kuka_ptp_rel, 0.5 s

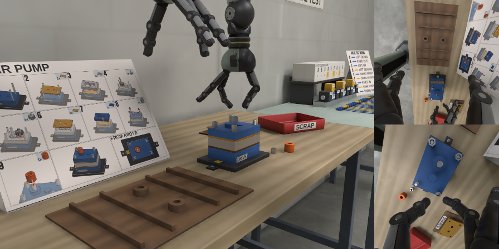R joints 86 17 -107 97 -73 -7 140, 473 -45 147, 0 0 -100, 87 50 0, 24, tips 0 -22 145, 23 103 129, 0 20 147, -23 102 130. L joints 112 54 -113 127 -78 7 -19, 426 254 292, 0 0 -100, 100 0 0, 126, tips 0 76 145, 23 -103 129, 0 -74 147, -23 -103 129. Torso joints 927. Base. Camera -32 737 287, 65 -73 -21, -75 -66 -1

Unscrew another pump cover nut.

R: PTP_REL {A1 -1.98, A2 -0.69, A3 -1.07, A4 -2.30, A5 1.57, A6 -1.27, A7 -2.06}
R: GRIP(24.9)
